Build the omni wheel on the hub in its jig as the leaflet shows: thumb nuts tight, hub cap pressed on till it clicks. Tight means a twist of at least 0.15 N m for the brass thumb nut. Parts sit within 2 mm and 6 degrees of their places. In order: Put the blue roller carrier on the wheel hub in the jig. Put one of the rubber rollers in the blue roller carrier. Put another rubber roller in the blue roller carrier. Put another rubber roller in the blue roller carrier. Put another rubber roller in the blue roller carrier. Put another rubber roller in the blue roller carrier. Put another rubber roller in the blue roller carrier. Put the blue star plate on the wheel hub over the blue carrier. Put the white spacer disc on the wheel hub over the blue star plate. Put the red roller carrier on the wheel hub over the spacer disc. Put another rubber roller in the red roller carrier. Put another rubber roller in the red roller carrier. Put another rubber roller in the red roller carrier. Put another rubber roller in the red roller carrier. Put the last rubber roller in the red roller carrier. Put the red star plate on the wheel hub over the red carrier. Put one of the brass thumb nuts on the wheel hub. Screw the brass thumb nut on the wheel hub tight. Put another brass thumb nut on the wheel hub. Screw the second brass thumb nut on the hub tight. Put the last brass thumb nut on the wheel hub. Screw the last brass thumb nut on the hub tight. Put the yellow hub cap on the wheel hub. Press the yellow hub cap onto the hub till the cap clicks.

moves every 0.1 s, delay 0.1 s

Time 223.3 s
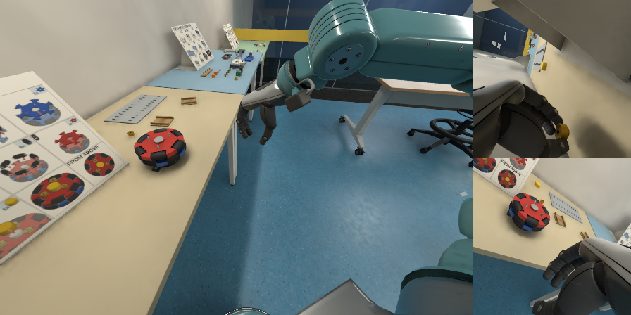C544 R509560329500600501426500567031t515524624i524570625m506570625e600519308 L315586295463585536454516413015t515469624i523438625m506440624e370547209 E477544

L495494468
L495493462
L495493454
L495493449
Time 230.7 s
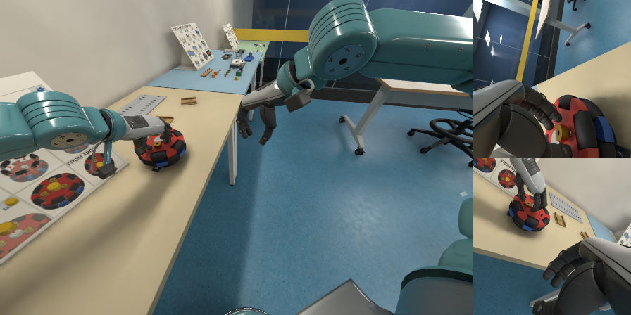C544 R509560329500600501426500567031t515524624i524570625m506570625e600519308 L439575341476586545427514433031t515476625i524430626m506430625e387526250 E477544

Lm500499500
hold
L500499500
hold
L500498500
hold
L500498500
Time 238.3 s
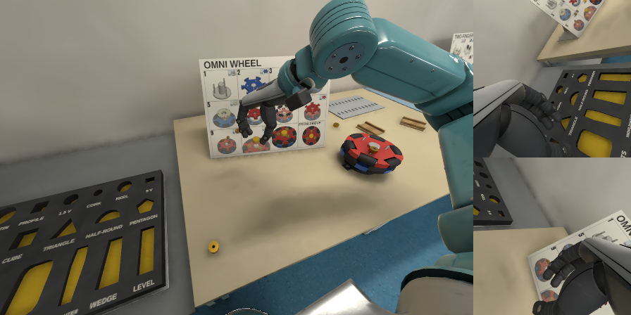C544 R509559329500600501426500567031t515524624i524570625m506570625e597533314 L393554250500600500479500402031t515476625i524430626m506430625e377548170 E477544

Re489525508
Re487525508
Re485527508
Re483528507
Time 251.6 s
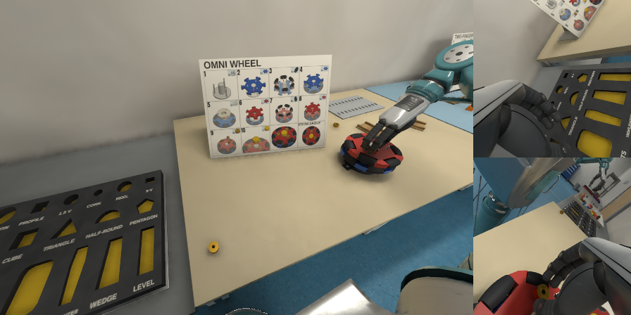C544 R595574337495600498411495455027t515526624i524568625m507568625e624540284 L393554250500600500479500402031t515476625i524430626m506430625e377548170 E477544

R501503499500490498500
R500503500500493499500
Rt500499501
R501501500500499500500e500499502
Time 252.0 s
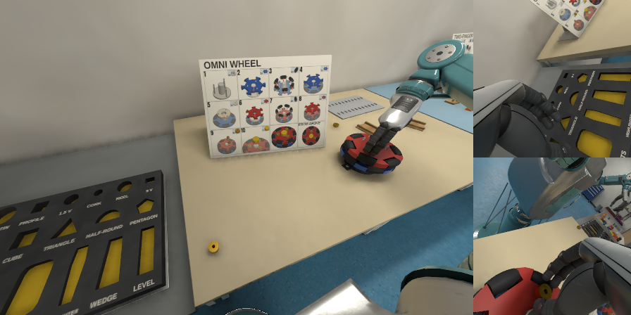C544 R595575337497600498420496439026t516527624i524568625m507568625e621541288 L393554250500600500479500402031t515476625i524430626m506430625e377548170 E477544

Rt499498501e500499501
Rt499497501
hold
Rt499496500
Rt500502500i500496500m500496500
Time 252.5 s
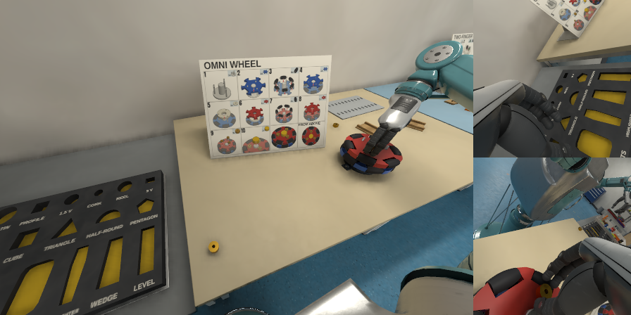C544 R595575337497600498421496439025t515528624i524568625m507568625e621541289 L393555250500600500479500402031t515476625i524430626m506430625e378548170 E477544

Rt500504500i500495500m500495500
Ri500495500
Rt500499500i500495500m500495500
Rt500503499i500499499m500500499
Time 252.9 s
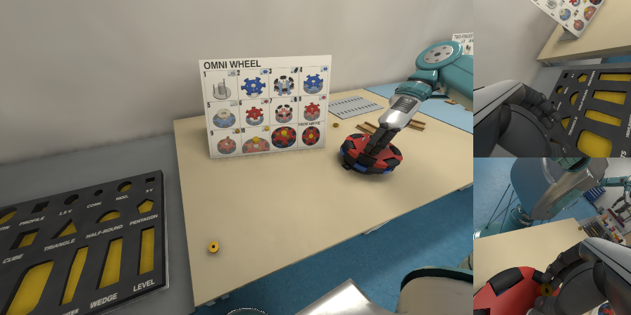C544 R595575337497600498421496439018t515530625i524563625m507563625e621541289 L393555250500600500479500402031t515476625i524430626m506430625e377548170 E477544

Rt501507498i500498499m500498499
Rt501513496i499497498m499497498
Ri499496499
R499500500500506500500i499495499m500496499
R500501500500526499500
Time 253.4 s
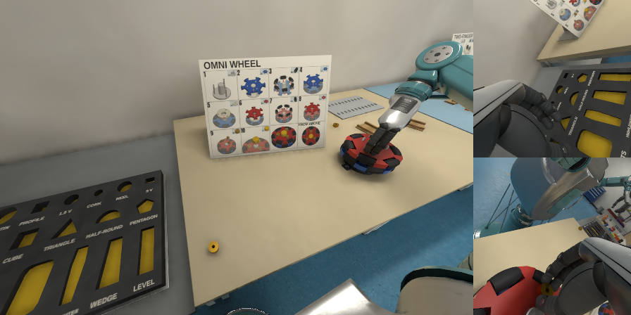C544 R595575337497600498421496439015t515532624i523562625m506562624e621541289 L393555250500600500479500402031t515476625i524430626m506430625e377548170 E477544

R501501499500544499500
R501501499500553500500m500496498e520495451
R500501499501555501500e517513450
R500502500501557501500
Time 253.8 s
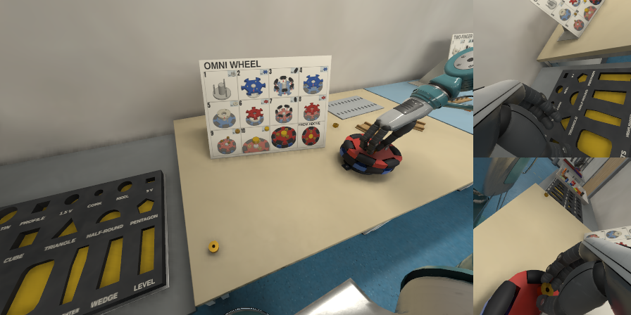C544 R595576337498600499400498494014t515532623i523562625m507562624e627538276 L392555250500600500479500402031t515476625i524430626m506430625e378548170 E477544

R500501500501556501500
R500501500500555500500e505496454
R500501500501554500500
R499501500501551500500e500489468
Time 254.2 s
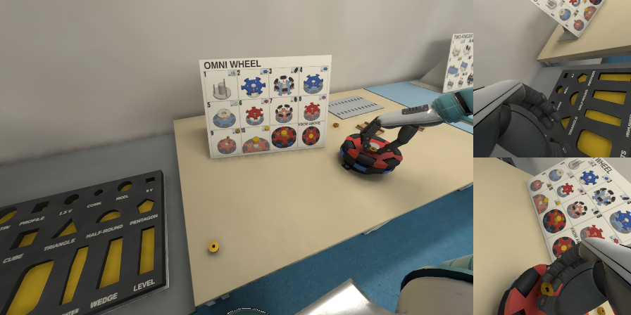C544 R595576337499600501427498568014t515532623i523562625m507561624e631541256 L393555250500600500479500402031t515476625i524430626m506430625e377548170 E477544

R499501500501549501500
R499501500501548501500e499488489
R499501500500547500500
R499501501500549500500
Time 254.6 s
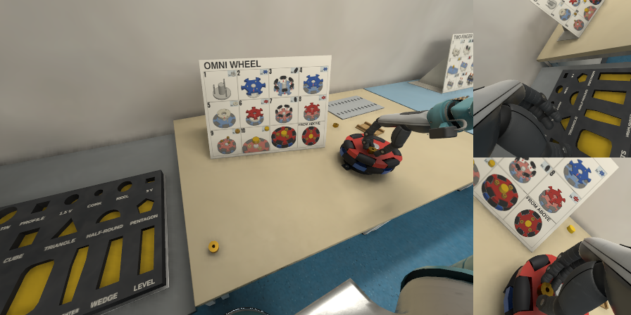C544 R595576337500600503480497598014t515532623i523562625m507561624e631536246 L393555250500600500479500402031t515476625i524430626m506430625e377548170 E477544

R500501501500553500500e500498535
R500501501500555500500
R500501502500555500500
R500500502500544499500
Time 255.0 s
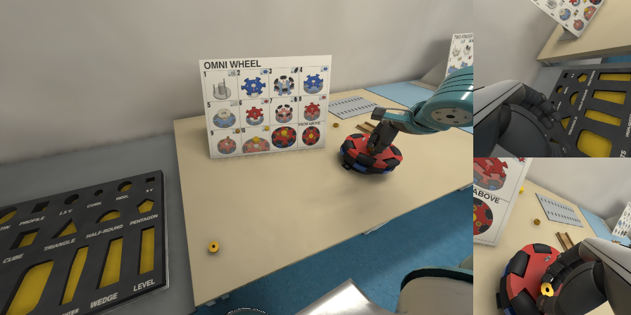C544 R595576337502600503558497581014t514532623i523561625m507561624e631534259 L393555250500600500479500402031t515476625i524430626m506430625e378548170 E477544

R500500501500527499500
R501500500499515499500t503511498
R501500500499510499500
R501501501499509500500
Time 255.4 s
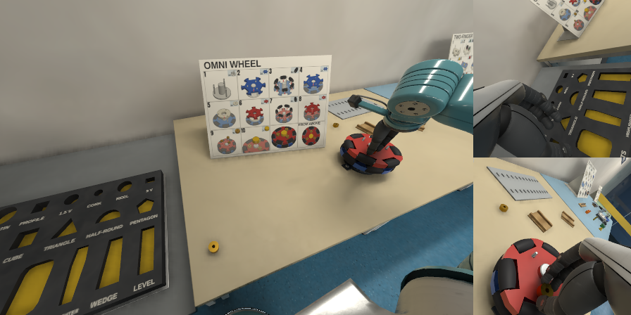C544 R595575337503600502584496555015t514532624i523561625m507561624e628536274 L393555250500600500479500402031t515476625i524430626m506430625e377548170 E477544

R501501501500509500500
R501500500499509500500
R501501500499509500500e496495509 Le499500500
R501501500499510500500e496488507
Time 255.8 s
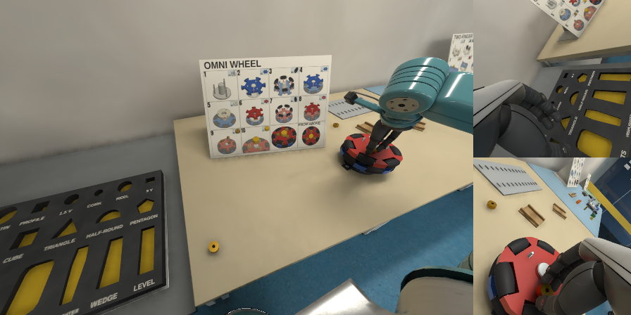C544 R595575337503600502590497544015t514531624i523561625m507561624e626537278 L393555250500600500479500402031t515476625i524430626m506430625e377548170 E477544

R501501500499510499500t504512497e496485507
R501501501499509500500e495486507
R501501501499509500500e495487507
R501500500500512500500e494485508
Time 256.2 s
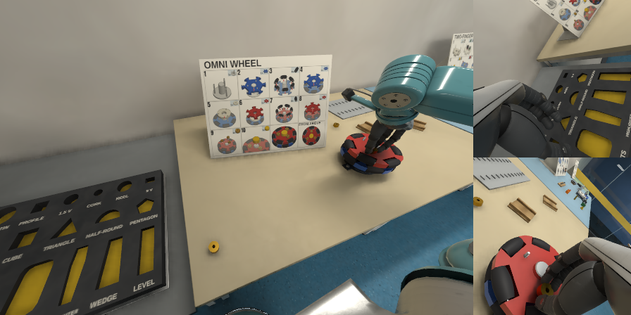C544 R595575337503600501595496532015t515532624i523561625m507561624e625532281 L393554250500600500479500402031t515476625i524430626m506430625e378548170 E477544

R501501500500516500500e492482510
R501501501499518500500e490481512
R501501501499519500500e487475512
R501501501500520500500e485472511
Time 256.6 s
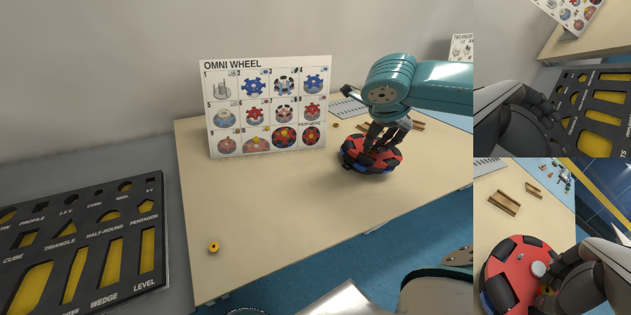C544 R595575337504600501599496513015t515532624i523561625m507561624e622525285 L393555250500600500479500402031t515476625i524430626m506430625e378548170 E477544

R501501501500522500500e483470511
R501501500499532500500e472460515
R501501500499544500500e460453520
R501501501499544500500e460461518
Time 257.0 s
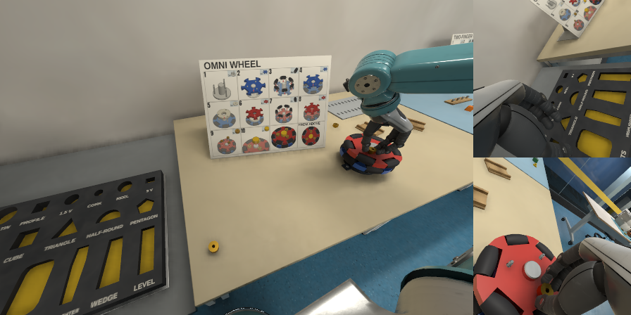C544 R595576337504600499596496472015t516531624i523561625m507561624e613512290 L393555250500600500479500402031t515476625i524430626m506430625e377548170 E477544

R501500501500534500500e469474513
R501500501500520501500
Rt502511496
hold
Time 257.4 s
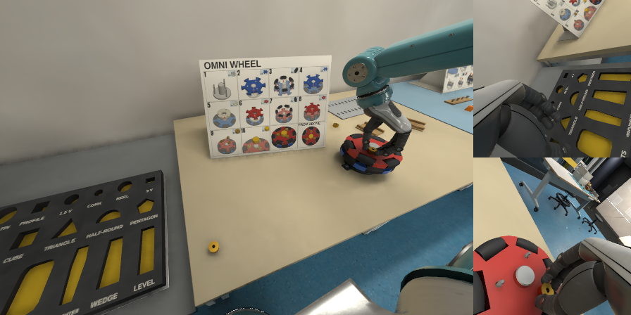C544 R595576337503600498576496435014t516532624i523561625m507562624e601500295 L393555250500600500479500402031t515476625i524430626m506430625e377548170 E477544

R501500500500500500500
Rt500508498i500497499
Rt500505499i500498499m500498499e497497500
R500499499t500501500i499500500m500499500
R500498499500490500500t501500500i500501500m500501500e494488494
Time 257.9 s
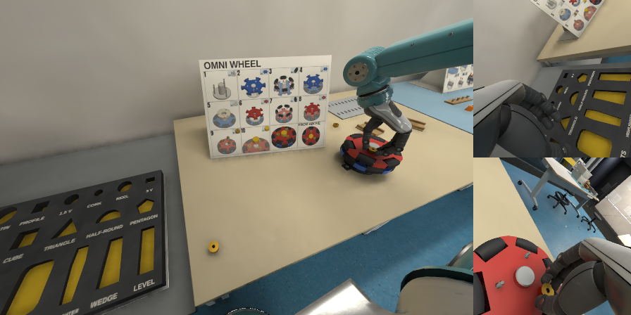C544 R595576337503600498576496435015t516532624i524561625m507562624e600500295 L393555250500600500479500402031t515476625i524430626m506430625e377548170 E477544

R500497499500470500500t500499500i500502500m500502500
R500495498500453500500t500499500i500503500m500503500
R500497498500446500500t500498499i500503500m500503500
R501499499500445500500i500503500
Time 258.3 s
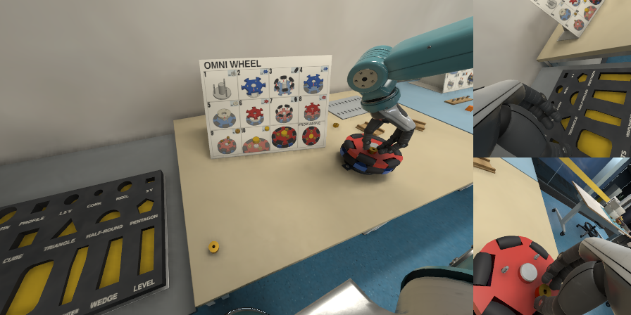C544 R595574337504600499597496477020t516529624i523564625m507564624e602496290 L393555250500600500479500402031t515476625i524430626m506430625e378548170 E477544

R500500500500445500500
R499500499500445500500t500499500
R500500499500445500500
R500500499500445500500t499499501i500501501m500501501e515503445
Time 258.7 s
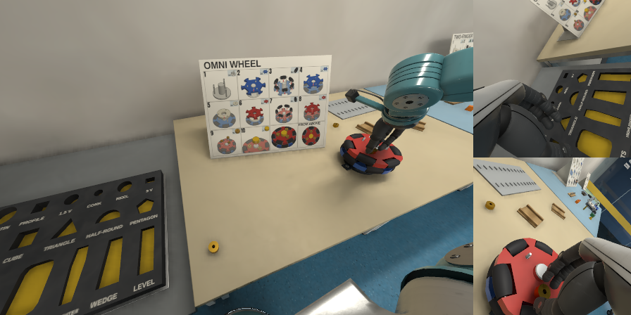C544 R595574337503600502584497554023t516528624i523566625m507566624e613498272 L393555250500600500479500402031t515476625i524430626m506430625e377548170 E477544

R500500499500445500500t499499501m500502501
R501500499500449500500i500501500
R502499500500457500500
R502499501500464500500t500499500
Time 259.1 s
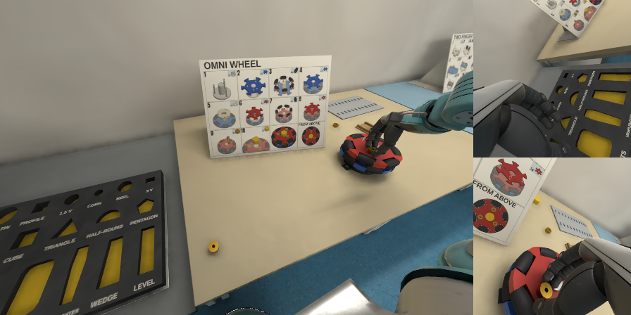C544 R595575336501600503525497597026t515526625i523567625m507567625e618499252 L393555250500600500479500402031t515476625i524430626m506430625e377548170 E477544

R502499501500466500500e510518487
R502499501501466500500e523543489
R501500501500465500500e527555495
R500500501500463500500
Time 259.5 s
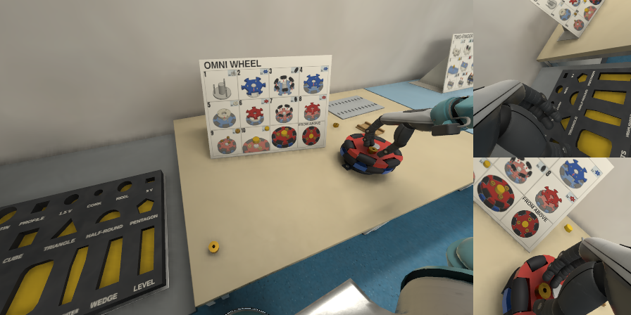C544 R595574336499600504476496597027t515526625i523568625m507568625e623507245 L393555250500600500479500402031t515476625i524430626m506430625e377548170 E477544

R500500500500458499500
R500500500500452499500
R500500501500448500500
R500500501499445500500
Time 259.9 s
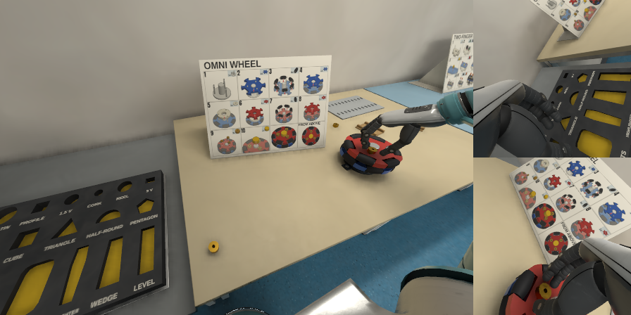C544 R595574337498600503424496565027t515525625i523568625m507568625e630526250 L393555250500600500479500402031t515476625i524430626m506430625e377548170 E477544

R500500501499444499500
R500500501500444499500
R501501501500445499500
R501502500499446499500
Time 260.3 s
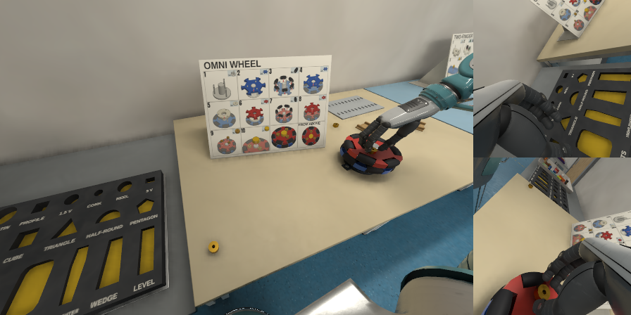C544 R595574337496600501400496491027t515525625i523568625m507568625e628535271 L393555250500600500479500402031t515476625i524430626m506430625e377548170 E477544

R500503500499455499500
R500504500499470498500
R501503500500485498500
R501503500t499500500
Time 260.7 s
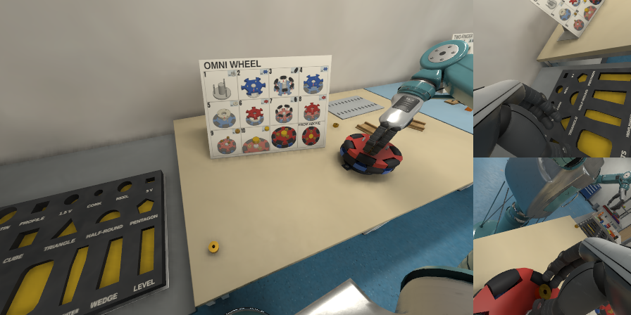C544 R595574337496600498420496440027t516526625i523568625m507568625e622541288 L393555250500600500479500402031t515476625i524430626m506430625e377548170 E477544

hold
Rt498500500
hold
Rt498502500i500499500m500498500
Rt499505500i500496500m500495500
hold
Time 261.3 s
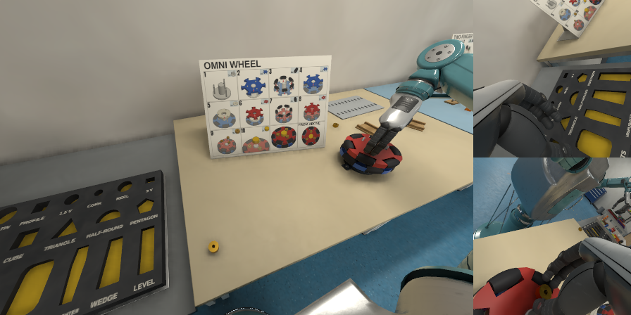C544 R595574337497600499421497438025t516527624i523567625m507567625e621541289 L393555250500600500479500402031t515476625i524430626m506430625e377548170 E477544

Rt500505500i500496500m500495500
Rt500504500i500496500
Rt500503499i500499500m500499499
Rt501507498i500499499m499497498
